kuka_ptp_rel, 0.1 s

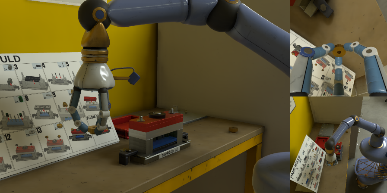R joints -14 53 61 68 -45 81 -40, 466 398 103, 2 2 -100, -34 94 1, 24, tips 0 -19 146, 18 11 146, -18 10 146. Torso joints 445. Base. Camera -137 834 295, 70 -70 -16, -71 -71 1

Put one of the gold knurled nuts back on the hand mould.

PTP_REL {A1 3.79, A2 -0.98, A3 3.65, A4 2.63, A5 -0.67, A6 1.13, A7 -11.00}
GRIP(9.3)
